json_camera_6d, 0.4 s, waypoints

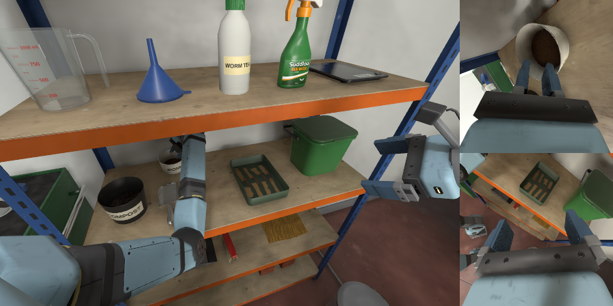R 296 27 383, -51 8 86, 53 -76 39, 94. L -229 -6 830, -57 48 67, 71 70 10, 25. Camera 579, 0 -81 -58
{"right": {"position": [0.296, 0.027, 0.383], "rotation": [-0.679, -0.648, -0.344, 0.527, -0.757, 0.386], "gripper": 0.094}, "left": {"position": [-0.229, -0.006, 0.830], "rotation": [0.422, -0.532, 0.734, 0.708, 0.699, 0.100], "gripper": 0.025}}

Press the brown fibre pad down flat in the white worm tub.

{"right": {"position": [0.296, 0.027, 0.383], "rotation": [-0.679, -0.648, -0.344, 0.527, -0.757, 0.386], "gripper": 0.094}, "left": {"position": [-0.239, 0.004, 0.843], "rotation": [0.421, -0.530, 0.736, 0.772, 0.635, 0.015], "gripper": 0.000}}
